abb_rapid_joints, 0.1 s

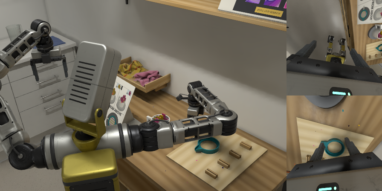R joints 78 92 -79 100 90 -90 -50, 346 -499 116, 0 0 -100, 85 -52 0, 66. L joints 140 25 -96 75 -49 115 -123, 383 127 462, 0 0 -100, 0 -100 0, 110. Torso joints 390. Base. Camera -844 -74 1026, 85 -13 -50, -18 -98 -6
T_ROB_R: MoveAbsJ [78.4,92.1,-78.5,100.4,90.4,-90.0,-50.1], vmax, fine, tool0;
T_ROB_R: g_MoveTo 65.6;
T_ROB_L: MoveAbsJ [139.7,25.3,-95.9,74.7,-48.5,115.5,-123.2], vmax, fine, tool0;
T_ROB_L: g_MoveTo 110.0;
Set_torso [390.2];
Set_base [0.0,0.0,0.0];

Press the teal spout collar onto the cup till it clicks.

T_ROB_R: MoveAbsJ [75.7,98.3,-80.5,99.2,91.2,-85.2,-62.8], vmax, fine, tool0;
